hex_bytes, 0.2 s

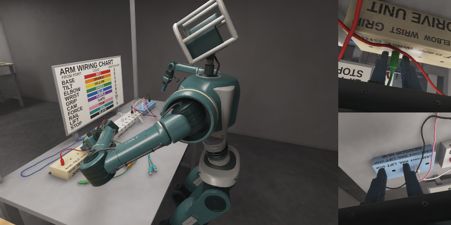R -37 405 1427, -33 94 11, -33 0 -94, 30. L -408 529 790, -73 63 25, -32 0 -95, 23. Base. Camera 598, 1 39 92, 100 -3 0

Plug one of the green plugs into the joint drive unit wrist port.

800800800800800800BA7800800800800800800B9A800800800
